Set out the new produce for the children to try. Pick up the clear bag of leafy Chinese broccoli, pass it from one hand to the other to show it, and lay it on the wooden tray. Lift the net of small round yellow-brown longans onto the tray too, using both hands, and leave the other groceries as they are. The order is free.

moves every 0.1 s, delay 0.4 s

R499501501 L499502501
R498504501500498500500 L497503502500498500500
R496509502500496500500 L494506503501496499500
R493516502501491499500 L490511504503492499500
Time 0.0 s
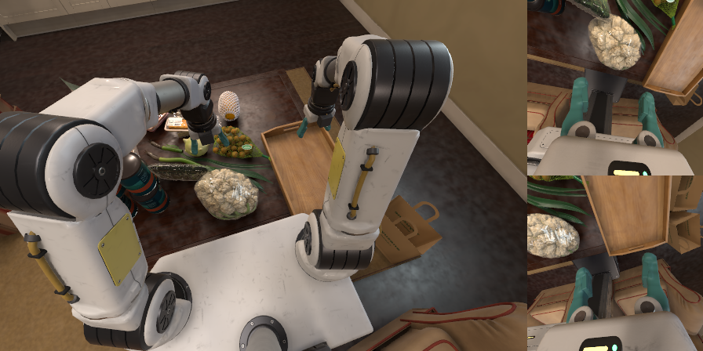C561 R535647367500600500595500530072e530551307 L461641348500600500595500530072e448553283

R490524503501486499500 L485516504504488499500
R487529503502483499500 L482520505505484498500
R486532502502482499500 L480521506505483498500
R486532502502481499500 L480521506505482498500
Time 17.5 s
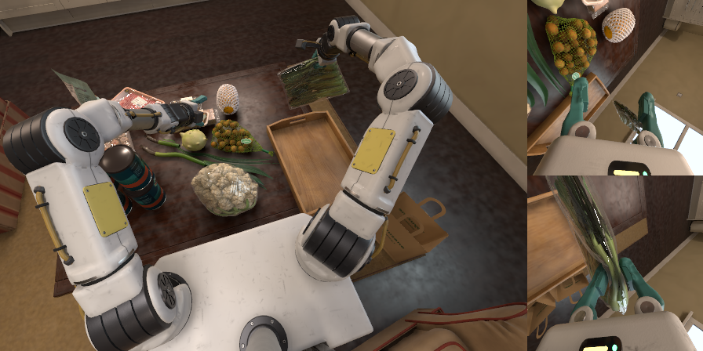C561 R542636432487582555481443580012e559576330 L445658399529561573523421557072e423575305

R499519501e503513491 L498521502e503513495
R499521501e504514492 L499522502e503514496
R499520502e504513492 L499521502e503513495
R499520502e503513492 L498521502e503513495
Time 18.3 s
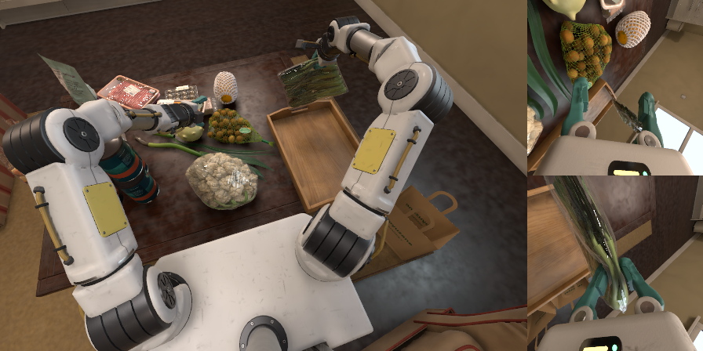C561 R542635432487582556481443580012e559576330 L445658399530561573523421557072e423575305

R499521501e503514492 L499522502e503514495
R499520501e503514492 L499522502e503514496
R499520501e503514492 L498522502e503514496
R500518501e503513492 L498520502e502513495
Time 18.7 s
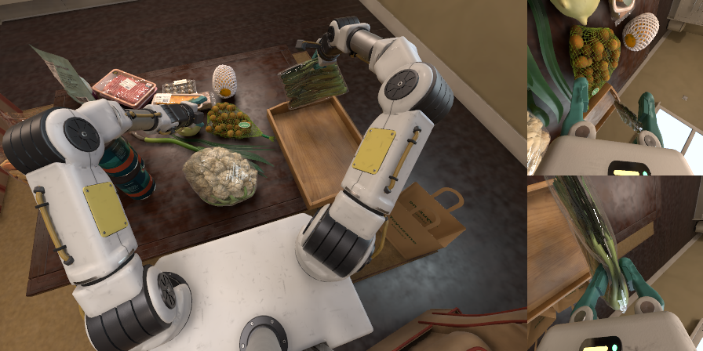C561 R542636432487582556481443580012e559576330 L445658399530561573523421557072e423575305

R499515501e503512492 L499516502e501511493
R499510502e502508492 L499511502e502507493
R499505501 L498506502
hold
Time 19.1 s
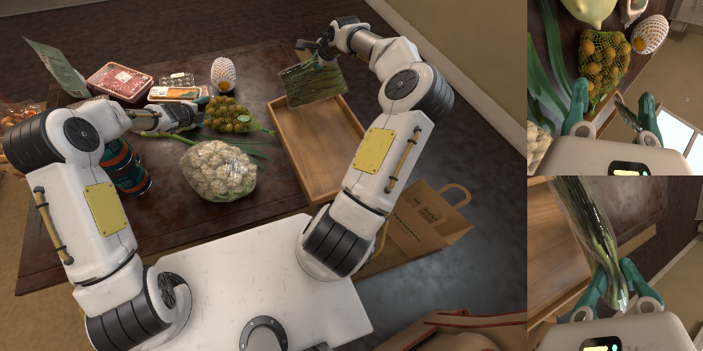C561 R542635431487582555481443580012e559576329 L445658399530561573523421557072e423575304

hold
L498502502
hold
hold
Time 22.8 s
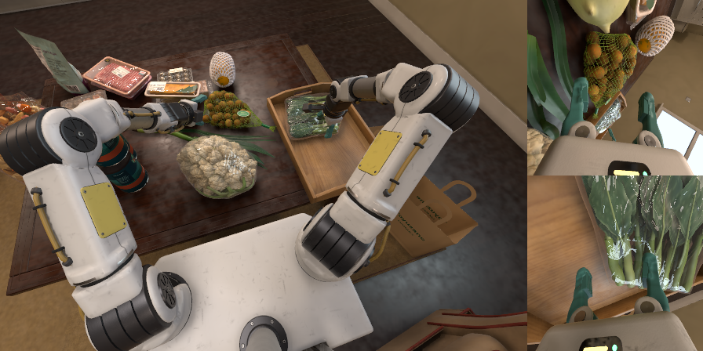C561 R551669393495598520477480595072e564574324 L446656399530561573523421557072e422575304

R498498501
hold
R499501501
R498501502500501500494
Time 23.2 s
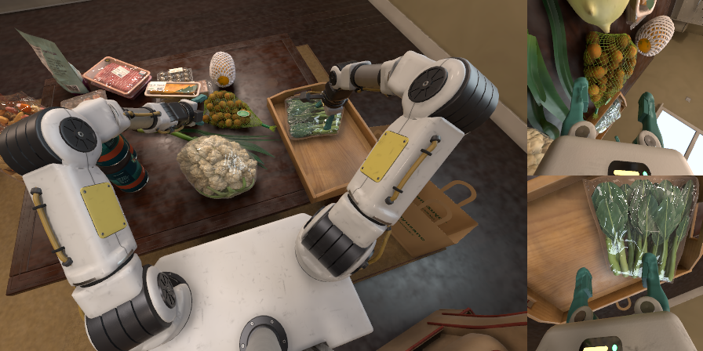C561 R547658392495598521476479595072e562567318 L446656399530561573523421557072e423575304

R491501503500503501500
R481501505499505502500
R467501508499509504504
R454501510499513506500
R447501511499515507500
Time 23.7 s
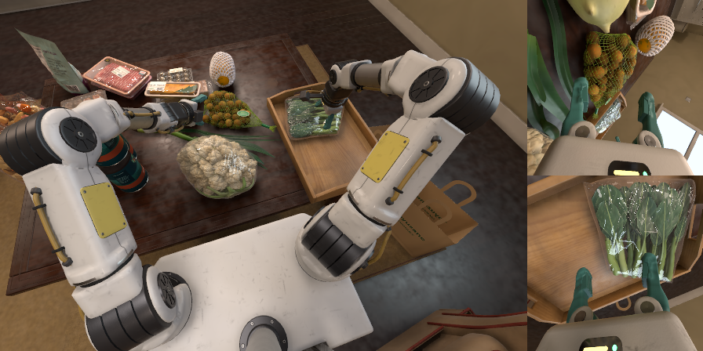C561 R547657392494598521477479595072e562567318 L446656399530561573523421557072e422575304

R444501512499516508500
R442500513500516508500
R443500512500516508500
R445500512499516508500
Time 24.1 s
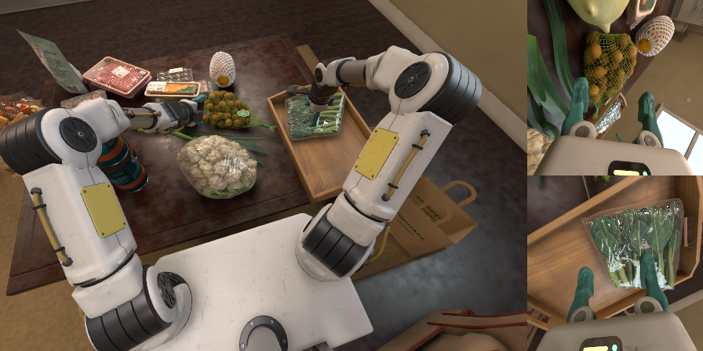C561 R537657394492598520487479597066e556567322 L446656399530561573523421557072e422575304

R448501512499515508500
R459501509500512506500
R472501506500508504500
R486500504
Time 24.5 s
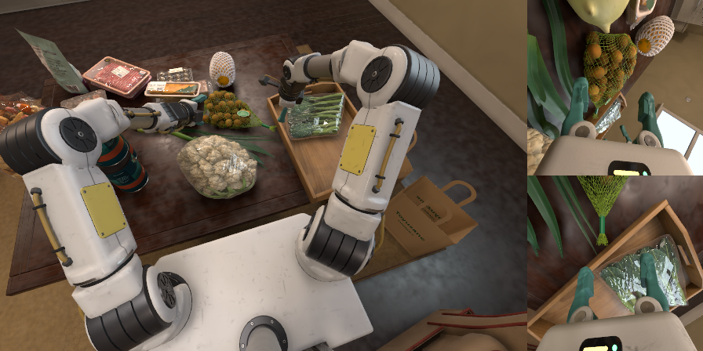C561 R514657399487597522512480597066e546569329 L446656399530561573523421557072e423575304

R494501503500501501500
hold
hold
hold
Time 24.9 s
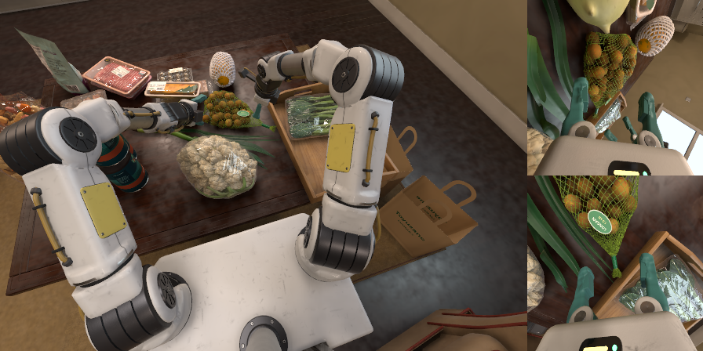C561 R494657403482595524534483592066e537572333 L446656399530561573523421557072e423575304

hold
R500502501
hold
R500502501
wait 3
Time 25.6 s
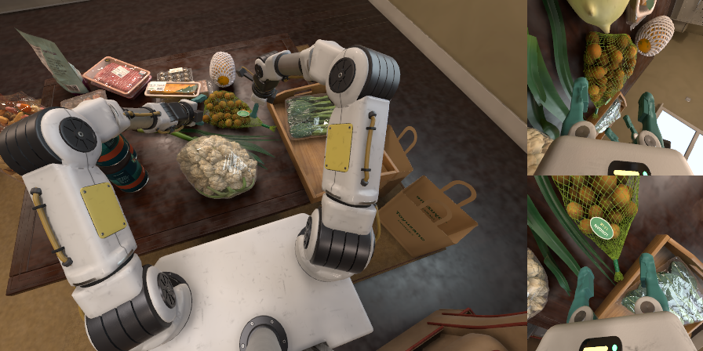C561 R492657403481595524535484592066e536572333 L446656399530561573523421557072e423575304

R498507503 L500507505
R497514504 L502514509
R495523506 L504523516499501500500
R494530508 L505528521
R493534509 L507529524
R493534509500501500500 L507525525
R493531508 L507520523
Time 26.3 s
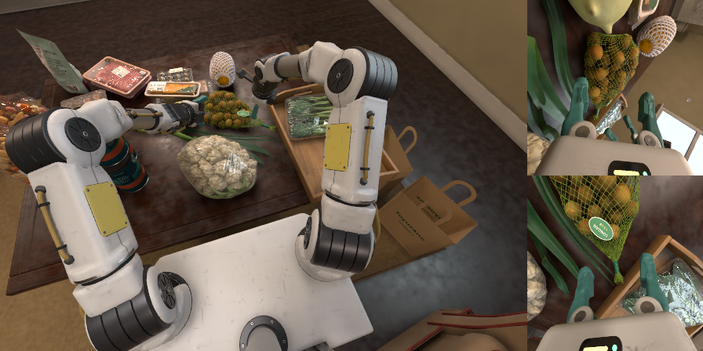C561 R492660403481595524535484592066e536573335 L446659400530561573523421557072e423577306

R494528507 L505516521
R495523506501500500500 L504511519
R496518506501500500460 L503508516501500500460
R497512504500500500460 L502506512501500500460
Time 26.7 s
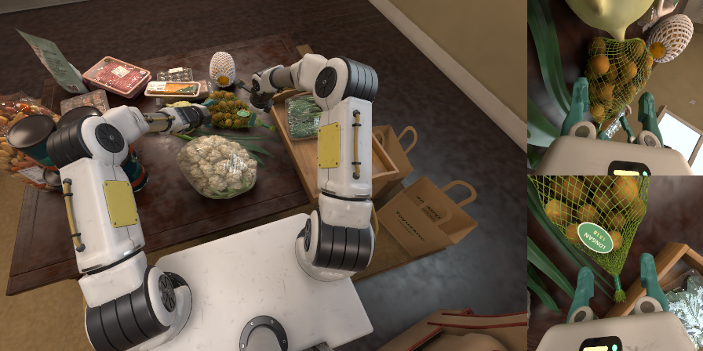C561 R489673406481595524536484592066e532582340 L450670408530562572524421557072e424590313

R498508503500500500460 L500504509500500499490
L499503507500500499490
R500503502500500500490 L499502506500500500490
R500502502500500499490 L498502506500500500490
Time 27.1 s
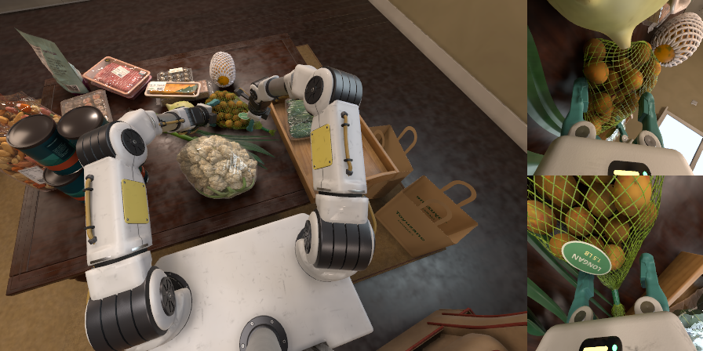C561 R488681408481595524536484592066e530589343 L452675413530562572524421557072e428597317

R500502502500500499490 L499501505500500500490
R500502502500500500490 L499502505500500500490
R500502502500500500490 L499502505500500500490
L499502505500500500490
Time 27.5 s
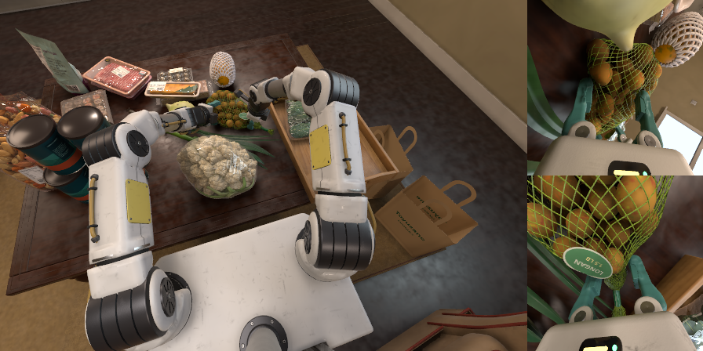C561 R487683409481595524536484592043e530590344 L452676415530562573524421557059e429598317

R499502502500500500490e504493497 L499502505500500500490
R499502502500500500490e505493497 L499502505500500499490
R500503502500500500490e503492497 L499501505500500499490
R500503502500500499490e502492497 L498501505500500500490
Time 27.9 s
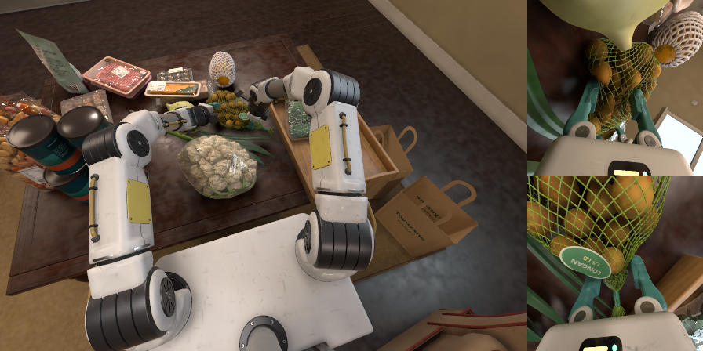C561 R487683409481595524536484592039e530590344 L452676415530562573524421557042e429598317

R499502501500500499490 L498502505500500500490
R499502501500500500490 L498502505500500500490
L498502505500500500490
R500502502 L499502505500500500490
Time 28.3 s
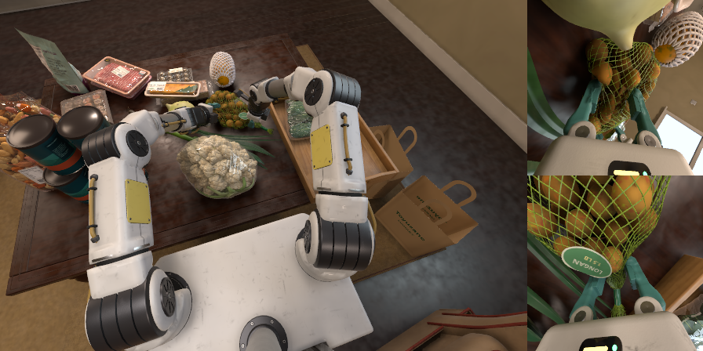C561 R487683409481595524536484592025e530591344 L453676415531561573523421557038e429598317

R500502502 L498501505500500500490
L498501505500500500490
hold
hold
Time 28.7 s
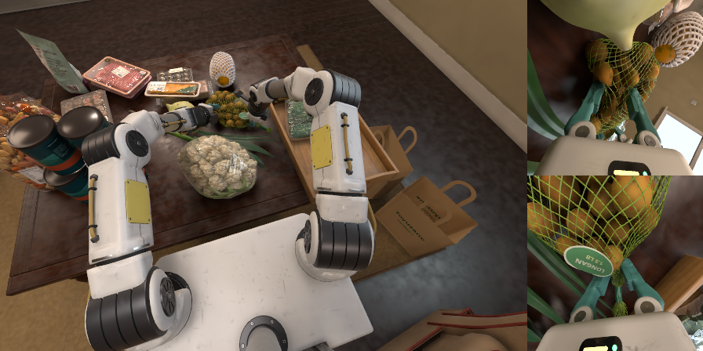C561 R487683409481595524536484592011e530591344 L452676415531561573524421557030e429598317

hold
hold
hold
R499497502501500500500 L498497505
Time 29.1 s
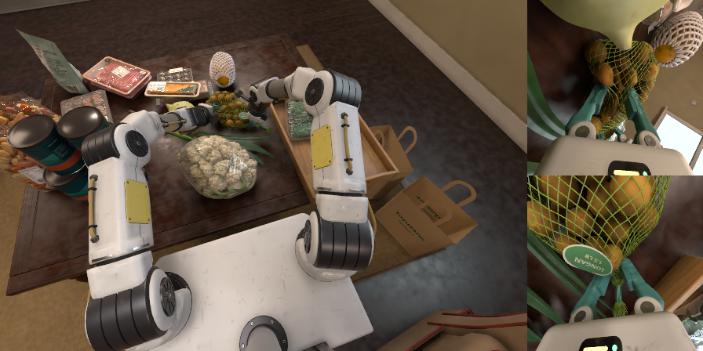C561 R487683409481595524536484592010e530591344 L453676415530561573524421556022e429598317

R499490502502500500500 L499490505501500499500
R501480502503500501500 L500480504503500498500
R502471501504500501500 L501471503505500498500
R507463499505500501500 L507463501506500498500
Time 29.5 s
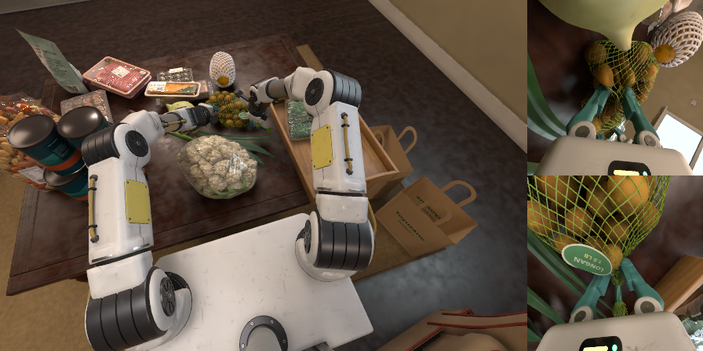C561 R487683409481595524536484592010e530591344 L452676415530561573524421556013e429598317

R513460498506500502500 L513460499506501497500
R521458497506499502500 L520458496506501497500
R526459495506498502500 L525460493505501497500
R533468493505498502500 L533468491504500498500
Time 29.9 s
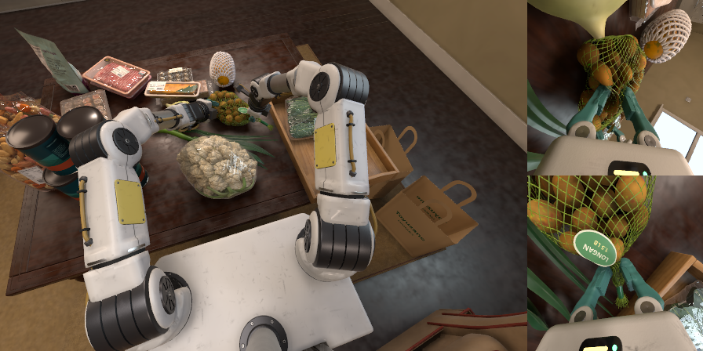C561 R488677409480594527536481591010e532584341 L453670415531559575522419554012e426594314

R539478492504498502500 L539478489
R545488491502497501500 L545487487
R549494489500497500500 L548494485499500500500
R551497489500497500500 L550497485
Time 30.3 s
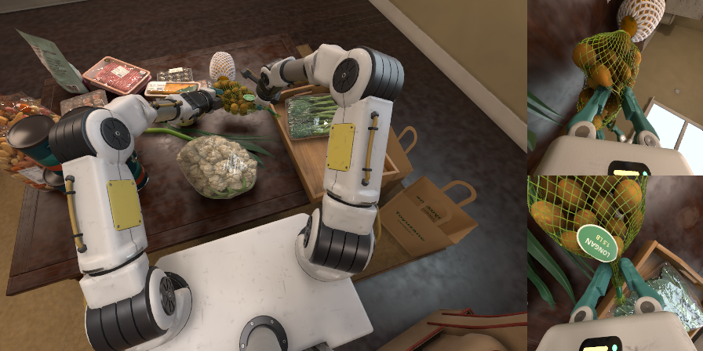C561 R494660407478591535536474590010e539571332 L460653412533551579520414548012e431581310

R551498489500496500500 L551497484499500501500e553487480
R551498488500496500500 L551497483498499501500e557490476
R551498486499496500500 L550496482498499501500e554492472
R547500484499496500500 L546498478497499501500e549494470
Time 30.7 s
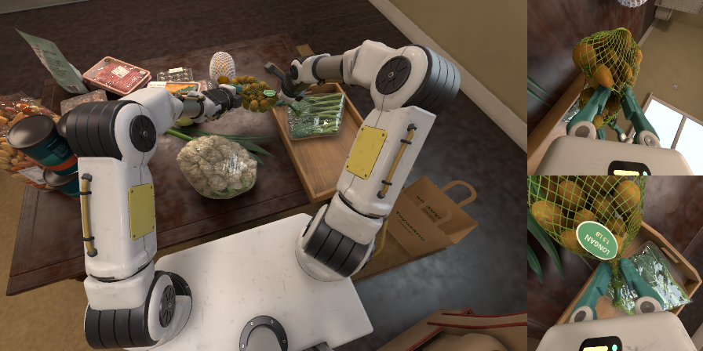C561 R512651403474589539533470590010e552566322 L477645407534549580519413546012e447572307

R544502480499495499500 L544501473496499502500e545495466
R542503476499494499500 L542502468495499503500e541496464
R540504473498494499500 L540503465494499503500e535496463
R538505472498494499500 L538504464493499503500
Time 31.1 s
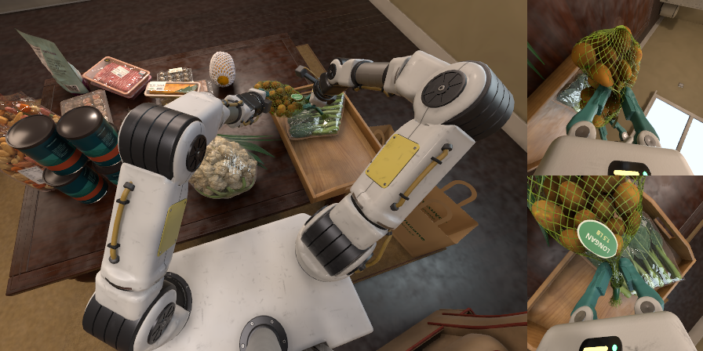C561 R533649397473589537529470591010e565566313 L499643399533552579519415549012e466570300

R538505472498494499500 L537505464493499503500
R537507473498494499500e517507467 L536507464493499503500
R535511473498494498500 L535510465493499503500e513500481
R530518474497495498500 L529517468492498504500e507501491
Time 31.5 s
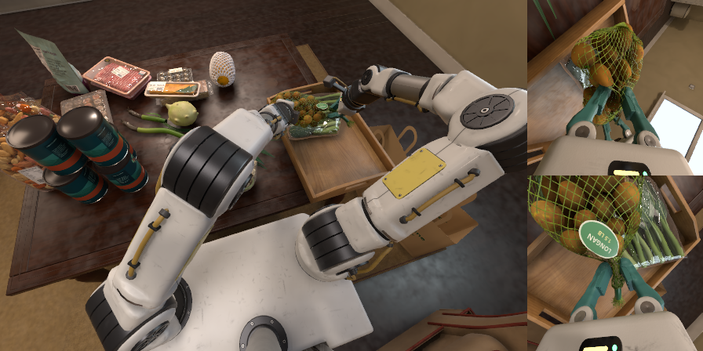C561 R552650388471589534522472593010e574568303 L518644387530559575521419555012e481569288

R524526476496496497500 L523523472492498504500e505504498
R518532478495497497500 L517529474492499503500e507507500
R514533481495498497500 L513530477492499502500e510509498
R509531486497499497500 L508527483495500502500
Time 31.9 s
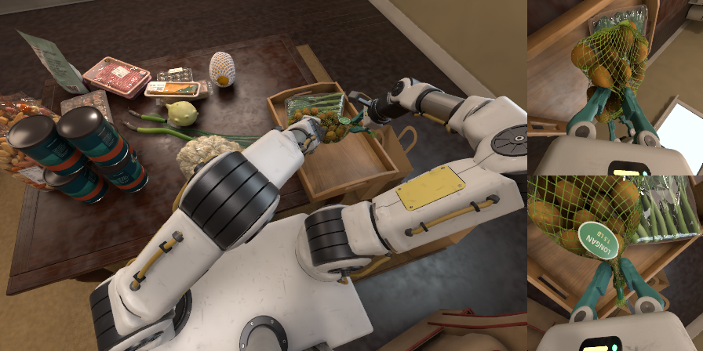C561 R568652376469591529513474596010e581571292 L534646371526568569523426564012e487569281

R506529490498500497500 L505524488497500501500
R503527492498500498500 L502522492
R502524494498500498500 L501520494
R502518496 L500515496
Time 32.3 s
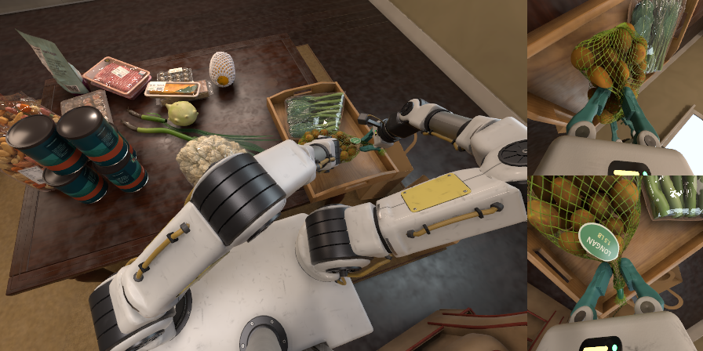C561 R577663365471593522507479598010e584575290 L543657359521576561524436573011e490572282

R501512498 L500511498
hold
L499503501
hold
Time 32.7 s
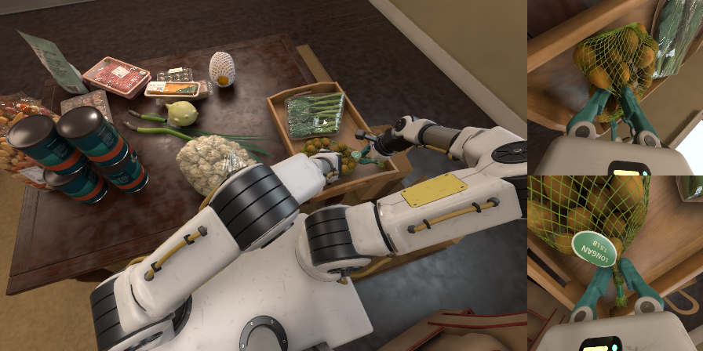C561 R580676361474595518505483598010e586579293 L545668354520579558524439575011e494577282

hold
L499499501500500500500
hold
hold
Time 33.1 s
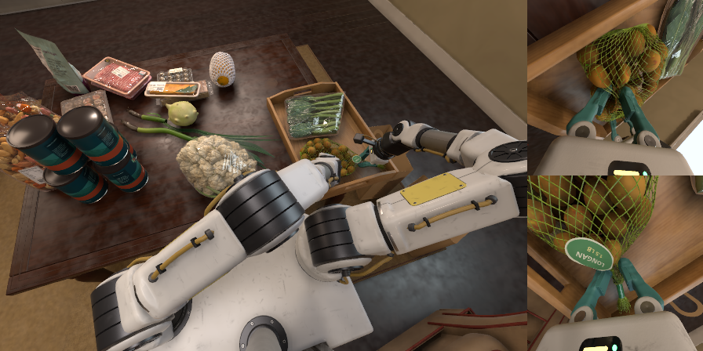C561 R580679360474595518505483598010e587580294 L546670353520579558524439575011e496578281

L500501501
R500502501499500499540 L500501501500500500540
R499502501499500500540 L500503501500500500540
R499502501500500500540 L499503501500500500540
R500502501500500500540 L499502501500500500540
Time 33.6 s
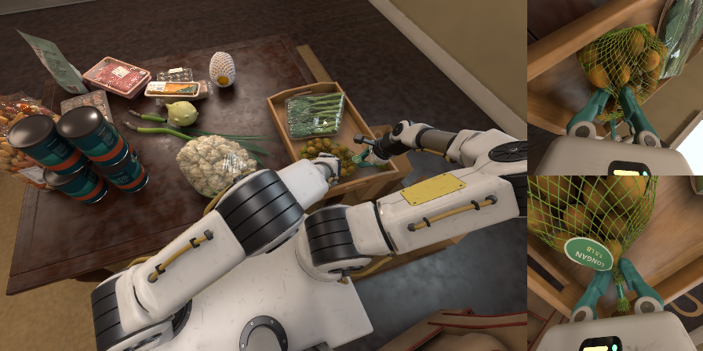C561 R580679360474595518505483598010e587580294 L545670353520579558524439575011e495578281

R499502500500500500530 L500501502500500500531
R499501500
hold
hold
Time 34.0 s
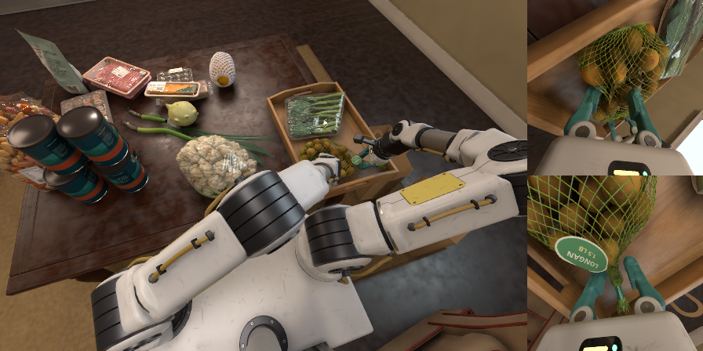C561 R580679360475595517505484599037e587580294 L545670353520579558524438575048e496578281

R499501501
hold
hold
hold
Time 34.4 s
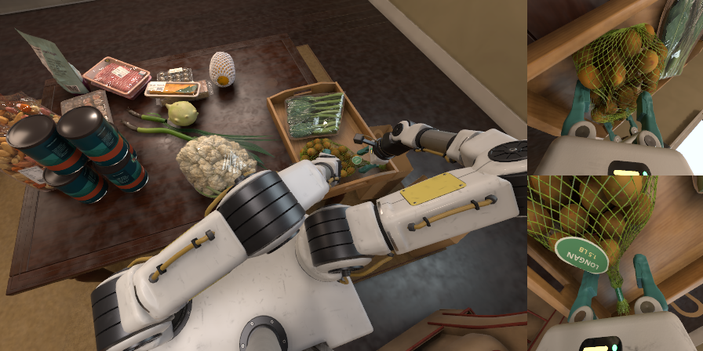C561 R580679360474595517505484599054e587580294 L546670353520579558524438575066e496578281

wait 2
R500500501 L499502500499501500500
R501496500500500499500 L498499498
R502489499501500498500 L497492494
R504479499501500496500 L495482489
R507469499502500495500 L492473486500500501500
R509461503504500492500 L488463488
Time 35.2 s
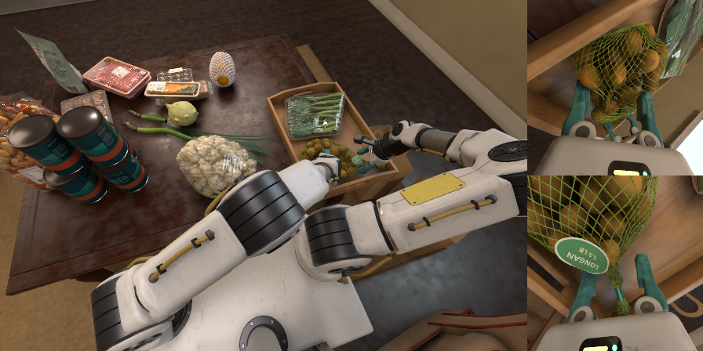C561 R580679360474595517505484599055e587580294 L546670353520579558524439575066e495578281

R511455508507499489500 L486455491
R511453512508499487500 L485452495e470469484
R511453514509499487500 L484452497
R509460513508499489500 L486459498
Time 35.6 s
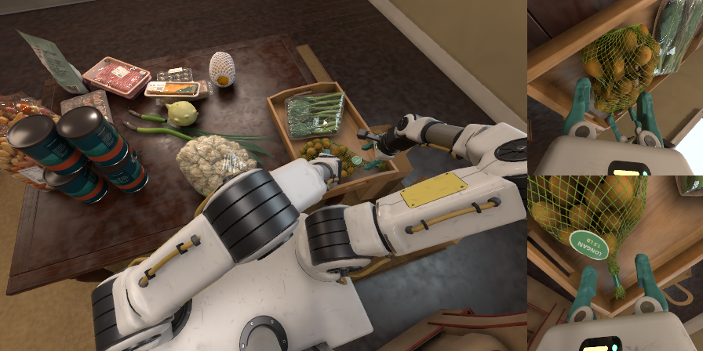C561 R582670359479596519504481598055e583573290 L543663348520579558525439575066e492572277

R506472510505499492500 L489469500
R503486507503500495500 L494483501
R501495505 L497493501
L499499501
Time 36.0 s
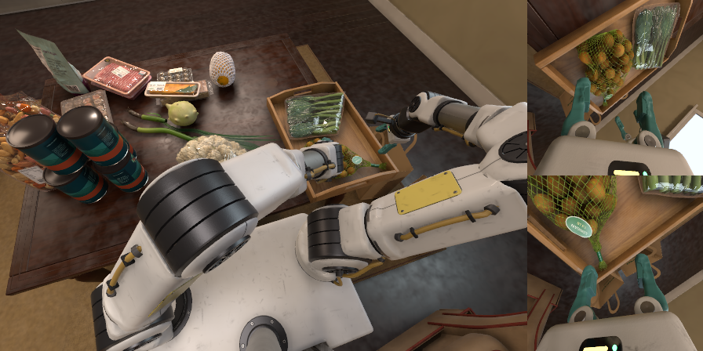C561 R587652363494596528500472596055e572561285 L539645345520579558525439575066e479559273

hold
hold
hold
hold
